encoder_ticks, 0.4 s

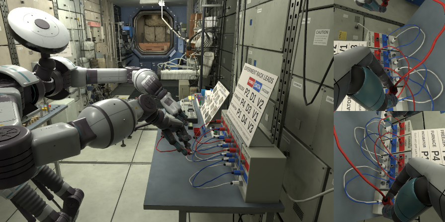R joints 111 58 -85 117 46 -54 -1, 781 -210 207, 54 -35 -76, 52 85 -1, 4, tips 21 41 153, 24 74 155, 9 56 78. L joints 111 46 -85 117 42 -62 6, 777 90 212, 55 33 -77, -49 87 2, 4, tips 22 -39 153, 26 -72 156, 9 -56 78. Torso joints 424. Base. Camera 746 -1047 653, -5 95 -32, 100 5 -1
3309,2711,1079,3383,2572,1432,2040,4,21,41,153,24,74,155,9,56,78,3312,2570,1082,3376,2525,1343,2122,4,22,-39,153,26,-72,156,9,-56,78,424,0,0,2048

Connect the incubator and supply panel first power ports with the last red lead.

3347,2677,1042,3199,2883,1615,1629,0,24,65,144,28,50,146,9,55,79,3340,2517,1055,3204,2716,1543,1840,0,26,-67,144,29,-44,145,9,-55,79,423,0,0,2048
